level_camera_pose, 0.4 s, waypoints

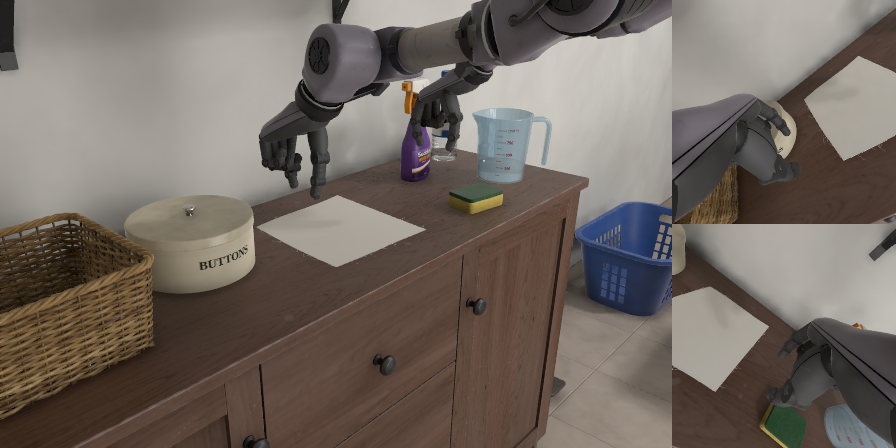R 178 298 1100, 0 100 1, -70 -1 72, 29, tips 15 16 125, 23 76 126, 5 44 74, -11 41 66, -27 37 60. L -56 297 863, 0 100 0, 69 0 -72, 26, tips 15 -18 125, 23 -75 126, 5 -44 74, -11 -40 66, -27 -37 59. Base. Camera 449, -1 39 92, 100 2 0
R545575525500600501430499572029t500500500i500500500m500500500r500500500l500500500 L486574466500600500569500428026t500500500i500500500m500500500r500500500l500500500 B500500500

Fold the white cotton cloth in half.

R545575525500600500430500572029 L485575468500600500569500428026i500501500l500499500
